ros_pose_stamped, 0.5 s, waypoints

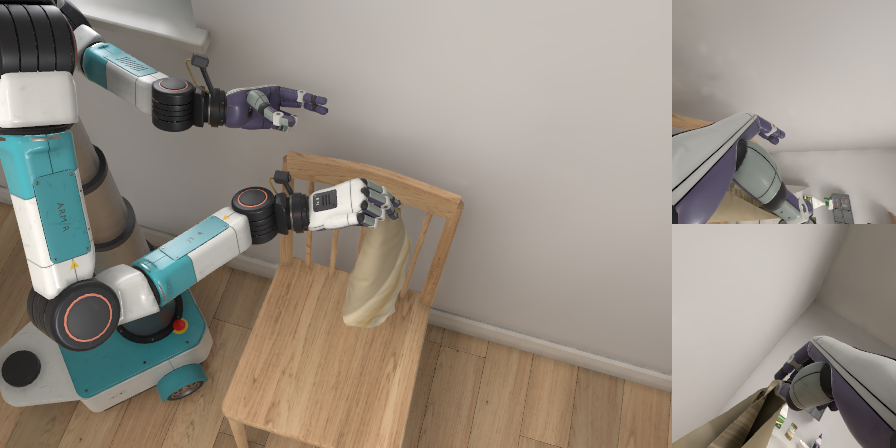R 434 -434 1105, 74 -39 -54, 50 -21 84, 0, tips 18 48 121, 23 61 122, 6 50 124, -8 29 64, -17 30 57. L 381 -235 1168, 52 -83 19, -78 -38 49, 90, tips 15 5 122, 24 -99 120, 6 -100 123, -9 -31 78, -18 -32 70. Camera 41 -901 2142, 26 41 -88, 88 -48 3
right_pose: {position: {x: 0.4339, y: -0.4339, z: 1.1049}, orientation: {x: 0.740, y: 0.472, z: 0.236, w: 0.417}}
right_gripper: {position: 0.0000}
right_thumb: {thumb_x: 0.0178, thumb_y: 0.0481, thumb_z: 0.1210}
right_index: {index_x: 0.0229, index_y: 0.0609, index_z: 0.1221}
right_middle: {middle_x: 0.0056, middle_y: 0.0497, middle_z: 0.1239}
right_ring: {ring_x: -0.0077, ring_y: 0.0286, ring_z: 0.0643}
right_little: {little_x: -0.0171, little_y: 0.0305, little_z: 0.0568}
left_pose: {position: {x: 0.3810, y: -0.2353, z: 1.1681}, orientation: {x: 0.617, y: -0.152, z: 0.556, w: 0.536}}
left_gripper: {position: 0.0898}
left_thumb: {thumb_x: 0.0153, thumb_y: 0.0050, thumb_z: 0.1225}
left_index: {index_x: 0.0235, index_y: -0.0993, index_z: 0.1205}
left_middle: {middle_x: 0.0061, middle_y: -0.1001, middle_z: 0.1231}
left_ring: {ring_x: -0.0086, ring_y: -0.0313, ring_z: 0.0782}
left_little: {little_x: -0.0184, little_y: -0.0322, little_z: 0.0702}

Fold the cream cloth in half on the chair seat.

right_pose: {position: {x: 0.4338, y: -0.4340, z: 1.1050}, orientation: {x: 0.740, y: 0.472, z: 0.237, w: 0.417}}
right_thumb: {thumb_x: 0.0178, thumb_y: 0.0637, thumb_z: 0.1129}
right_index: {index_x: 0.0220, index_y: 0.0551, index_z: 0.1206}
right_middle: {middle_x: 0.0051, middle_y: 0.0388, middle_z: 0.1177}
right_ring: {ring_x: -0.0079, ring_y: 0.0289, ring_z: 0.0632}
right_little: {little_x: -0.0166, little_y: 0.0305, little_z: 0.0575}
left_pose: {position: {x: 0.3813, y: -0.2360, z: 1.1676}, orientation: {x: 0.618, y: -0.151, z: 0.551, w: 0.540}}
left_thumb: {thumb_x: 0.0152, thumb_y: 0.0051, thumb_z: 0.1220}
left_index: {index_x: 0.0235, index_y: -0.0994, index_z: 0.1203}
left_middle: {middle_x: 0.0061, middle_y: -0.0997, middle_z: 0.1232}
left_ring: {ring_x: -0.0088, ring_y: -0.0314, ring_z: 0.0777}
left_little: {little_x: -0.0182, little_y: -0.0324, little_z: 0.0707}
